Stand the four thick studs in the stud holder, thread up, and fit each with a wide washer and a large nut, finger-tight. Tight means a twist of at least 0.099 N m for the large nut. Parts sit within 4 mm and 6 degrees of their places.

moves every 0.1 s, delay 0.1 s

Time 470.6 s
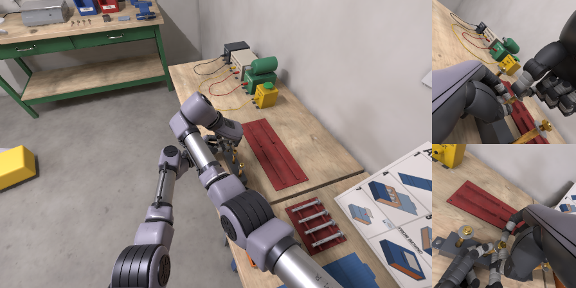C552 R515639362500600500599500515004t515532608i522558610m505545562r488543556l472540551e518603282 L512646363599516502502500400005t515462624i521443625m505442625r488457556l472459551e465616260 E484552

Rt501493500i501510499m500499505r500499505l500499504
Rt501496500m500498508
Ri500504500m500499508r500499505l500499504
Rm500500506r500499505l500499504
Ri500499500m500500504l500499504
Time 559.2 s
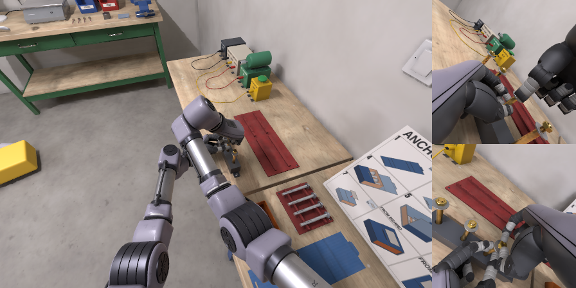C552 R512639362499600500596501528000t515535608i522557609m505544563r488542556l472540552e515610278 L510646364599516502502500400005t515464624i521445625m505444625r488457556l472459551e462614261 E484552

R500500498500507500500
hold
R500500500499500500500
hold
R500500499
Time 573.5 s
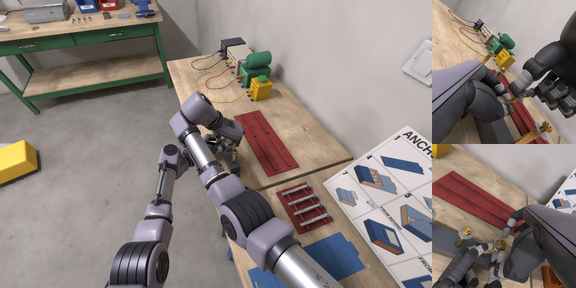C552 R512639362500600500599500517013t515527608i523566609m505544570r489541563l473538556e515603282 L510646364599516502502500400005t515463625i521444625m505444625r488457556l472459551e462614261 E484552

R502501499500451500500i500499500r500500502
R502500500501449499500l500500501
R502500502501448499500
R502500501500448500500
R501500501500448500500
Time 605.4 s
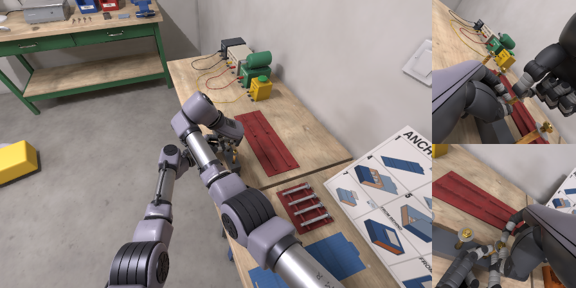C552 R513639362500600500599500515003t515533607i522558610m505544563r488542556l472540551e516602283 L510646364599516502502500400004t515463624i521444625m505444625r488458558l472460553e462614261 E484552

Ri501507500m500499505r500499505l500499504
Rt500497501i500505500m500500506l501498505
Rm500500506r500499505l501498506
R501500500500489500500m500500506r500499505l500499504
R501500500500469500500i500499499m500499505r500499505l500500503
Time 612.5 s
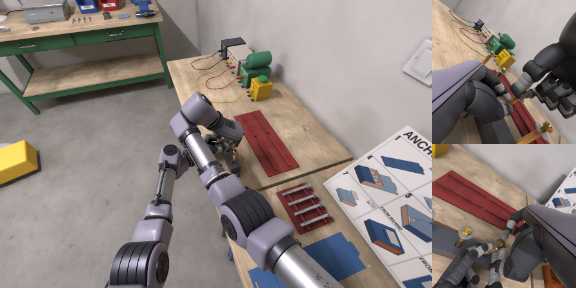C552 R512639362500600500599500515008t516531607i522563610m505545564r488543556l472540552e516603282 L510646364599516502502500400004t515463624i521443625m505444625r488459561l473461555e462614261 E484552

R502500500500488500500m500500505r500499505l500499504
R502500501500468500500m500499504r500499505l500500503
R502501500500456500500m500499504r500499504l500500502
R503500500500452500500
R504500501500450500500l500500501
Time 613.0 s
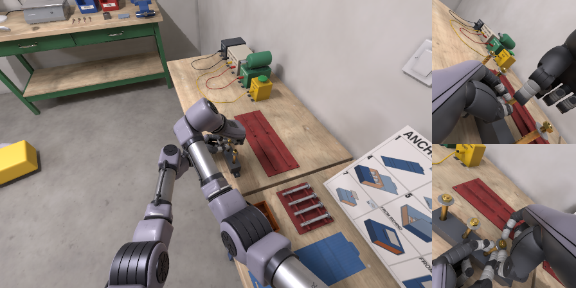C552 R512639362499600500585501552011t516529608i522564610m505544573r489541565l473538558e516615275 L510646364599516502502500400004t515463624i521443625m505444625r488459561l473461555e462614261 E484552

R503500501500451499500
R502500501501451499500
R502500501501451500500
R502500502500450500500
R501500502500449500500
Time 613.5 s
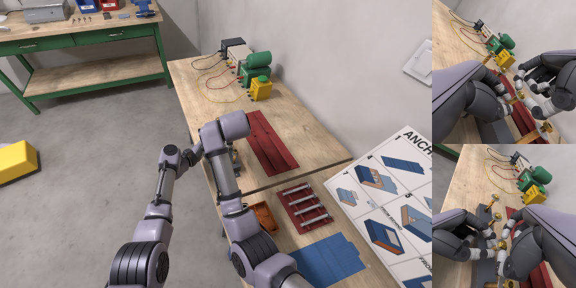C552 R513639363500600500509500600010t516529608i522564610m505544574r489540566l473538559e523628268 L510646364599516502502500400004t515463624i521443625m505444625r488459561l473461555e462614261 E484552

R501500502499450501500
R501500501499450501500
R501500502499451501500
R500500502499450501500
R500500502499450500500
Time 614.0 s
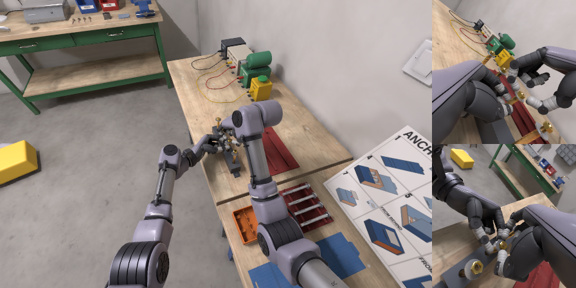C552 R513639364501600500424500565010t516529608i522564610m505544574r489540566l473538559e540627279 L510646364599516502502500400004t515463624i521443625m505444625r488459561l473461555e462614261 E484552

R500500501499450500500
R500499499499461501500
R501499499499483501500
hold
hold
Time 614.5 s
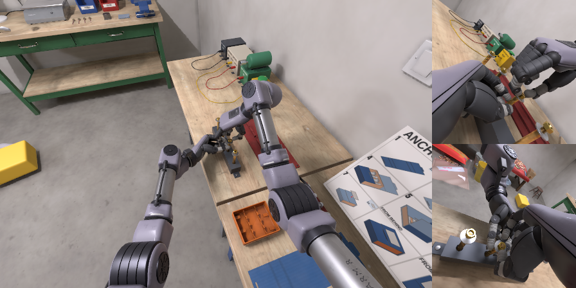C552 R512639364500600500400500498010t516529608i522564610m505544574r489540566l473538559e544610291 L510646364599516502502500400004t515463624i521443625m505444625r488459561l473461555e462614260 E484552

R502500500500500500500 Lt500493498m500506497r500500499l500500499
hold
hold
R501500499t500503500i500496499
Rt500505500i500494499
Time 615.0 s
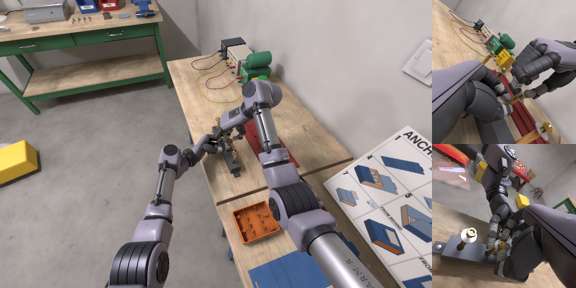C552 R512639364500600500400500497010t516529608i522564610m505544574r489540566l473538559e545610291 L510646364599516502502500400004t515463624i521443625m505444625r488459560l473461554e462614261 E484552

hold
Ri500495500
Rt500502500i500496500
Rt500499500i500496500
Rt500502498i500497498
Rt501510495i499490494m500500497r500500498l500500498
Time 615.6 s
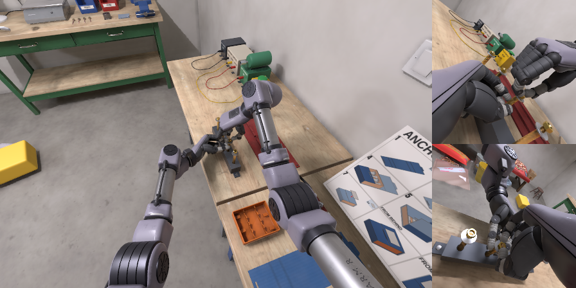C552 R512639364500600500400500498003t516533608i522557610m505544574r489540566l473538559e544610291 L510646364599516502502500400004t515463624i521443625m505444625r488459560l473461554e462614261 E484552

Rt503518490i499484488r500500497
Rt503519490i499482487m500500497l500500497
R502501500500504500500t503521489i498480486m500500497r500500497
R502501500500511500500m500500497r500500497l500500498
R502501499500517500500m500500497l500500498
R502501499500519500500m500500497r500500497l500500498
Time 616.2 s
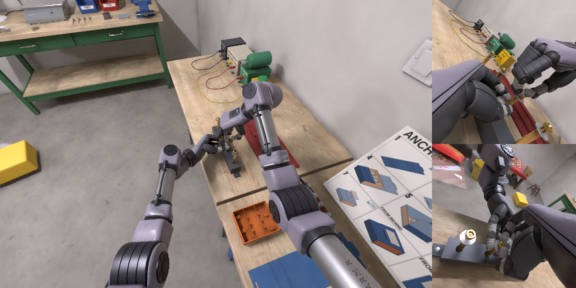C552 R512639364500600500400500505001t515534608i522557610m505544569r489541561l473538556e545612290 L510646364599516502502500400004t515463624i521443625m505444625r488459560l473461554e462614261 E484552

R503501499500518500500
R502501499500518500500m500500497r500501497l500501498
R502501498499518500500
R502501498499519500500m500500497r500501498l500501498
R502501498500518499500
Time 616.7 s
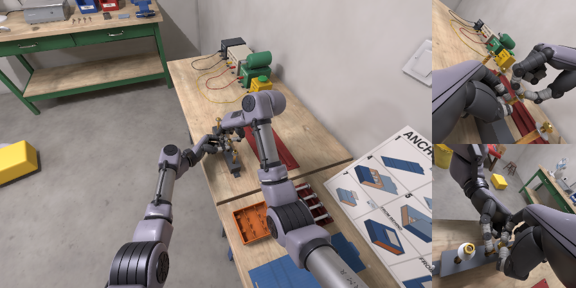C552 R512639364499600500408499539001t515535608i522557610m505544565r488541557l473539553e544621284 L510646364599516502502500400004t515463624i521443625m505444625r488459560l473461554e462614261 E484552

R502502498500518499500
R502502498500518500500i498479484m500501499r500501499l500501499
R502502498500518500500
R502502498500518499500
R502502498500519499500 Lt502493498m500505498
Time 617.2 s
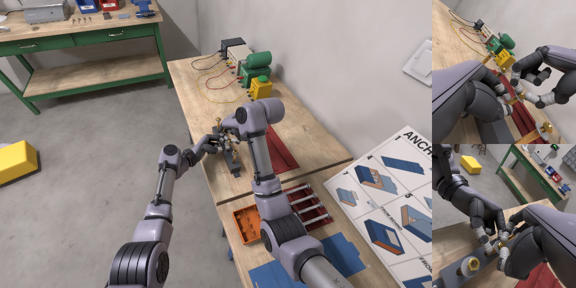C552 R513639364499600500427499568001t514535608i522557610m505545563r488542556l472540551e540627278 L510646364599516502502500400004t515463624i521444625m505444625r488459560l473461554e462614261 E484552

R502502498500518500500
R502502498500518500500
R502502498499518499500
R502502498499518499500
R502502497500519499500t506519489
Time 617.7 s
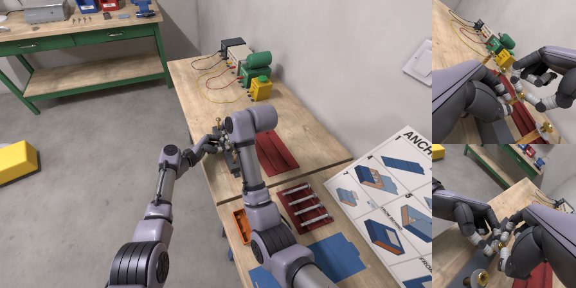C552 R513639364499600500454500589001t513535608i522557610m505545563r488543556l472540551e534629273 L510646364599516502502500400004t515463624i521443625m505444625r488459560l473461554e462614261 E484552

R502502497500518500500
R502501498500514500500
R502501498500507499500
hold
hold
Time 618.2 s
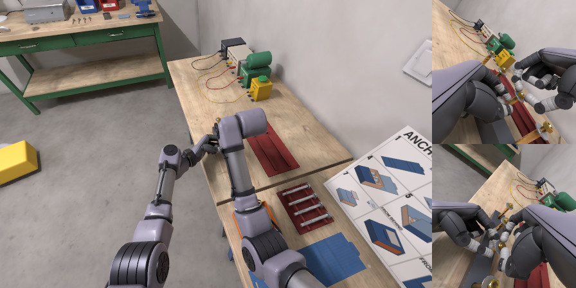C552 R513639364499600500479499598001t513535608i522557610m505545563r488543556l472540551e529630270 L510646364599516502502500400005t515463624i521444625m505444625r488459560l473461554e462614260 E484552

Rt506515492i499483488
Rt502505498i500494497
Rt500499500i500501500
hold
Rt500498500i500501500
Rt500498500i500501500
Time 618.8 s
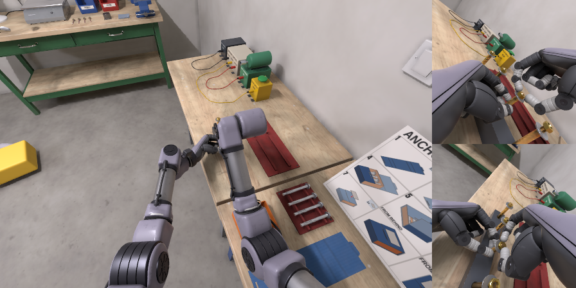C552 R513639363500600500479500598002t513535608i522559610m505545563r488543556l472540551e528630270 L510646364599516502502500400005t515463624i521443625m505444625r488459560l473461554e462614261 E484552

Rt500496500i500503500
Rt501493500i501508499m500499503r500499503l500499502
Rt501492501i501511499m500499506r500498506l500499504
Rt502495500i501506499r500498508l500499504
Rm500500506l500499505
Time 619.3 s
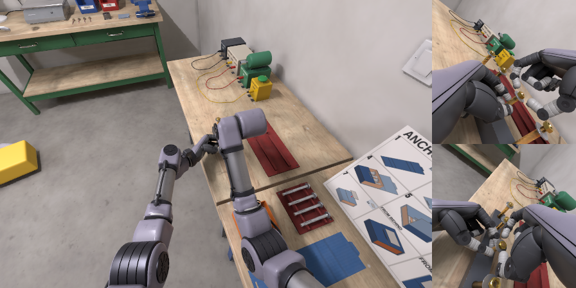C552 R513639363500600500479500598014t514527608i523568610m505544567r488541560l473539554e528630270 L510646364599516502502500400005t515463624i521443625m505444625r488459560l473461554e462614261 E484552

Ri500499500m500500506r500499504l500499504
R502500499500497500500t501500500i500499500r500500503
R502500500500484500500r500500502l500500502
R502500500500469500500m500500501l500500501
R502498501500462500500
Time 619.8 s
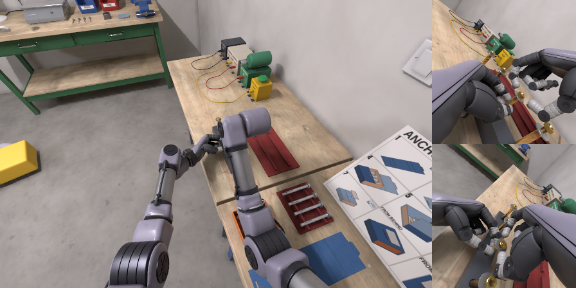C552 R513639363500600500463500593015t515526608i523568609m505544573r489540566l473538559e531630271 L510646364599516502502500400004t515463624i521443625m505444625r488459560l473461554e462614261 E484552

R502498501499461500500
R502499501499460500500
R502499502500460501500
R502499502500460501500
R502499502499461501500
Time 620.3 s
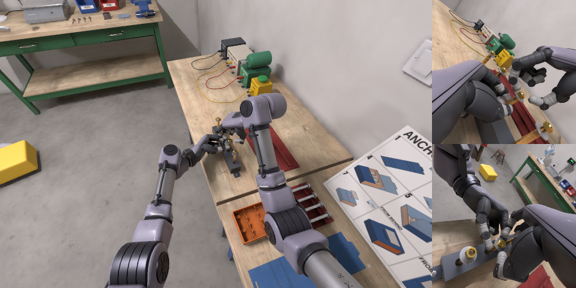C552 R514639364501600500410501543015t515526608i523567609m505544574r489540566l473538559e543624282 L510646364599516502502500400005t515463624i521443625m505444625r488459560l473461554e462614261 E484552

R501500501499461501500
R500500501500463501500
R500500501500477501500
hold
R502500499
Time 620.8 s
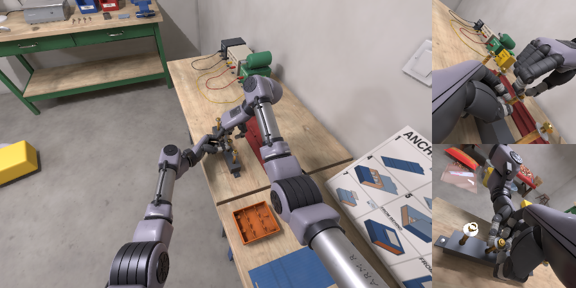C552 R513639365499600500401499487015t515526608i523567609m505544574r489540566l473538559e545606294 L510646364599516502502500400005t515463624i521443625m505444625r488459560l473461554e462614260 E484552

R502500499500500499500
hold
R501500499500500500500
R501501499
hold
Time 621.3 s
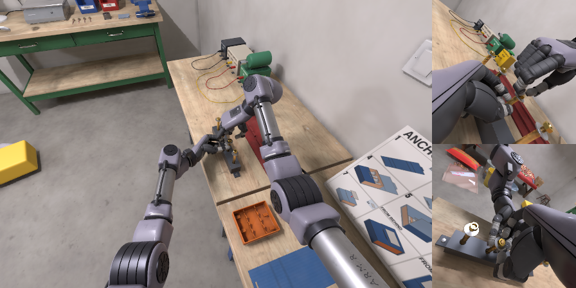C552 R514639365500600500401500487015t515526608i523567609m505544574r489540566l473538559e545605294 L510646364599516502502500400005t515463624i521443625m505444625r488459560l473461554e462614261 E484552

R502502501500501500500
R502503501
R503503501
R503502500
R504501500
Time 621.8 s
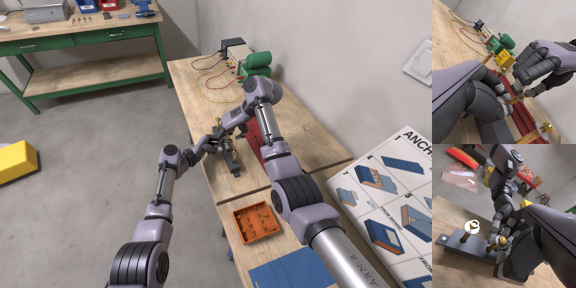C552 R514640365500600500401500488015t515526608i523568609m505544574r489540566l473538559e545605294 L510646364599516502502500400005t515463624i521443625m505444625r488459560l473461554e462614261 E484552

R506502500
R508502500i500499500
R509502501
R511503501i500496500
R512503500i499494500
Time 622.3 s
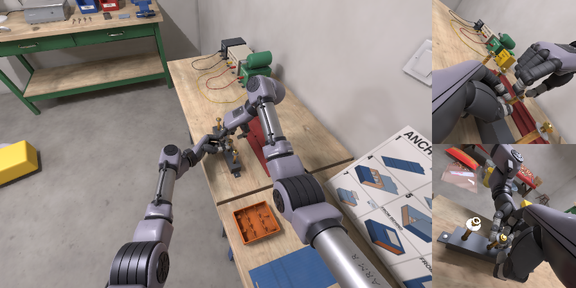C552 R516640366499600500401499488017t515526608i523572610m505544574r489540566l473538559e547605294 L510646364599516502502500400004t515463624i521443625m505444625r488459560l473461554e462614261 E484552

R513504500i499492499
R514504501i499489498
R514505501i499486498 Lt500494498m500505498
R515505501i499483497
R515505501i498481496
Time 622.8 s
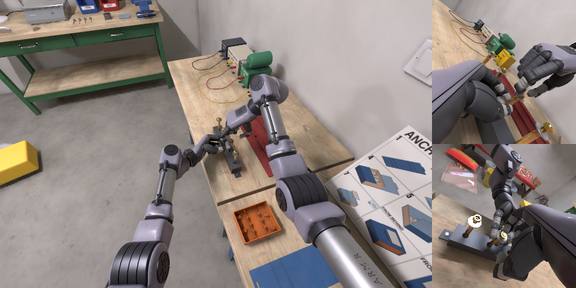C552 R518639366498600500401498487020t515526608i524578612m505544574r489540566l473538559e548605294 L510646364599516502502500400004t515462624i521443625m505444625r488459560l473461554e462614261 E484552

R516506501i498478494 Lt501496499i500504498r500500501l500501501
Ri498476493
R515506502i498474492
R515506503i498473491
R516506503i498471490 Li500504499
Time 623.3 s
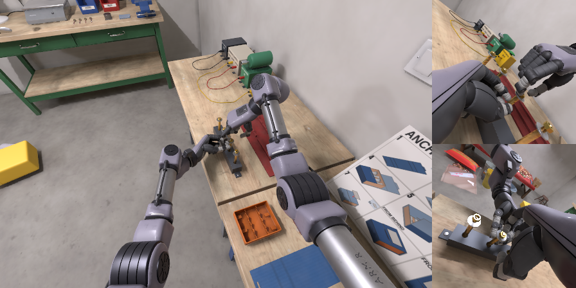C552 R518639367498600500401498487020t515526608i524578612m505544574r489540566l473538559e549604295 L510646364599516502502500400003t515461624i521443625m505444625r488459561l473462555e463614261 E484552

R517506503i497470488 Lt500497499
R517506504
Ri498470487
R518506505
Ri498471487 Li500505498
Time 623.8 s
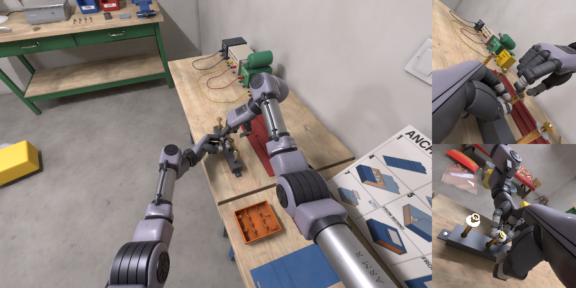C552 R518639367498600499401497487019t516526608i524576611m505544574r489540566l473538559e549602296 L510646364599516502502500400002t515460623i521443625m505444625r488459561l473462555e463614261 E484552

Ri498471487 Lm500506497
hold
Ri498471486
hold
Li500504499
hold
Ri498471486
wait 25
R520504503500507497500
R520504503500513497500
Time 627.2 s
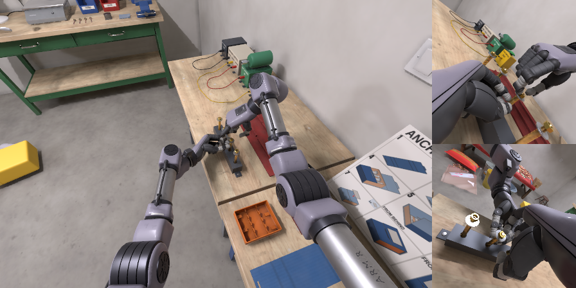C552 R517640368498600499401498487019t516526608i523575610m505544574r489540566l473538559e548602296 L510646364599516502502500400001t515460623i521443625m505444625r488459561l473462555e463614261 E484552

R520504502500514498500
R520504501500514498500
R520504502501509498500
R519504502
hold
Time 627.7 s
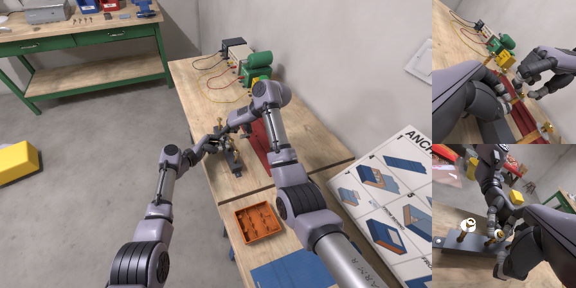C552 R518639367498600500400498508018t516526608i523575610m505544574r489540566l473538559e550611292 L510646364599516502502500400001t515460623i521444625m505444625r488459561l473462555e463614261 E484552

hold
hold
Ri500503503 Lt501497499
R496500499i501516511 Lt500498500i500501500m500502500
R492498498i501518511 L507500498t500499500i500499500m500501500
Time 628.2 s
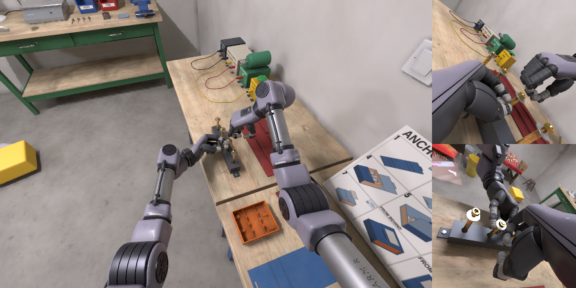C552 R522640368500600500400500508005t516526608i521548598m505544574r489540566l473538559e551612292 L509646364599516503503500400000t515461623i521445624m505446624r488459561l473462555e462614261 E484552

R490498497i501512506 L506500498t500501500m500499500
R488500496i501509504 L505500499i500499500
R487500496i501507503 L503500499t500502500i500499500m500498500
R488499496i501507503 L501500499i500498500m500498500
R492497496i501507503 L497499499t501505500i500495500m500494500
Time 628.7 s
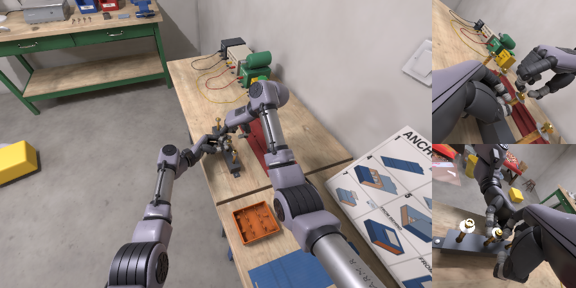C552 R516639367499600501400499509013t516526608i522564608m505544574r489540566l473538559e547611291 L509646364599516502502500400004t514463624i521444624m505445624r488459561l473462555e461615260 E484552

R496492497i500502501 L493499499t501510500i501490500m500490500r500501503l500500502
R497487498500500500500i500498499 L489499500t501513501i501487501m500487501r500501504l500500503
R497486498i500497499 L489497501t500511501i501489501m500488501r500501504l500500503
R497488497 L490498500l500500502
R497491496 L492499499i500497500l500500502
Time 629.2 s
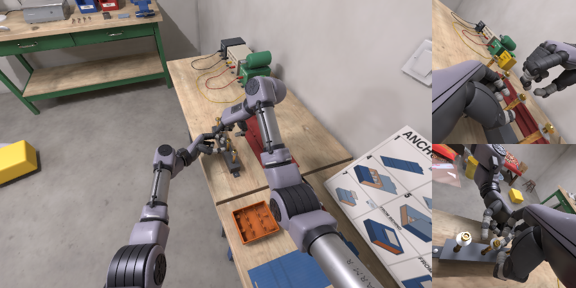C552 R513634366500600500400500509015t516526608i523568610m505544574r489540566l473538559e545611291 L505645363599516502502500400030t515475624i522431625m505431625r489460564l473462558e460616260 E484552

R497493496 L494499499r500500501
R498495498 L496500500t500501500
R499498499 L498500500
hold
hold
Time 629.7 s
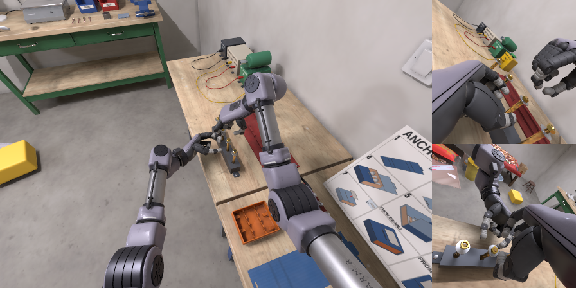C552 R512631364500600500400500509015t516526608i523567610m505544574r489540566l473538559e544611291 L502644363599516502502500400036t515478625i523428625m505427625r489460566l473462560e459617259 E484552

L500500500
hold
hold
R499499501
hold
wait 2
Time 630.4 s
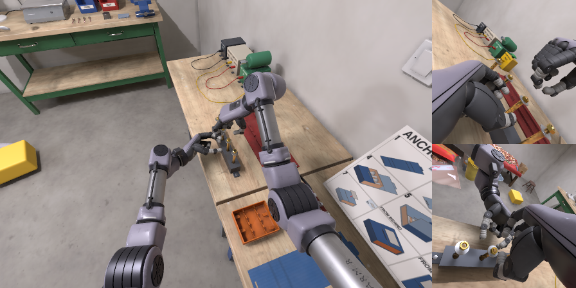C552 R511631364500600500400500509015t516526608i523567610m505544574r489540566l473538559e544610291 L502644363599516502502500400036t515478625i523428625m505427625r489460566l473462560e458617259 E484552

B499500500
B491499500
B477499500
B466498500
B465498500
B475499500
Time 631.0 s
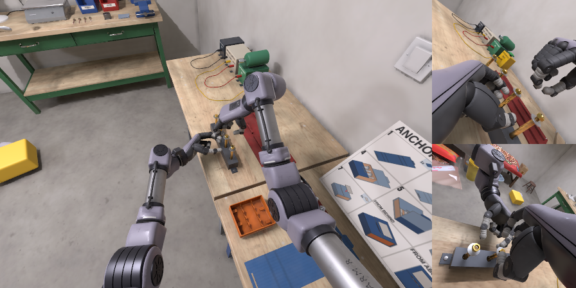C551 R514631368500600500400500507015t516526608i523567610m505544574r489540566l473538559e547611294 L504645366599516503503500400036t515478625i523428625m505427625r489460566l473462560e462618261 E484552

hold
hold
hold
hold
R501502497
